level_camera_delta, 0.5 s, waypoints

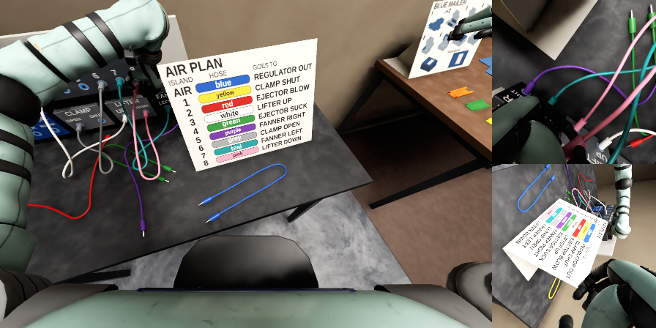R 390 144 342, 7 77 64, -100 8 0, 12, tips 14 22 91, 14 57 91, 5 37 62. L -323 310 418, -90 42 -14, -38 -89 -25, 3, tips 15 -27 90, 15 -48 91, 6 -38 53. Base. Head 0 52. Camera 483, 0 87 49, 100 0 0

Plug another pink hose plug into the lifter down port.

R500501500500500500501t500500500i500500500m500500500 L497501504493497503497t501493497i501506497m500500500 B500500500
